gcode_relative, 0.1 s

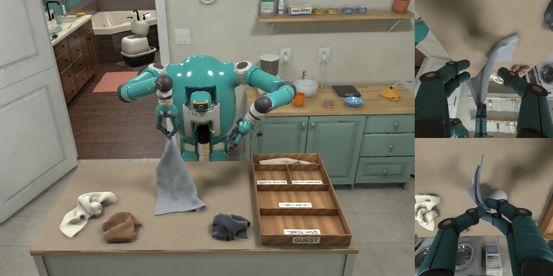R 525 -132 1098, -1 0 -100, 0 100 0, 0, tips 0 -4 142, 12 10 146, -12 1 143. L 545 135 1049, -6 -57 -82, 100 -10 -1, 47, tips 0 33 145, 12 -31 146, -12 -32 146. Base. Camera 1977 69 1878, -87 -2 -48, 0 100 -3

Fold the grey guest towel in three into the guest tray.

T2 G91 G1 X0.0 Y0.0 Z0.0 A0.0 B0.0 C0.0 S46.5
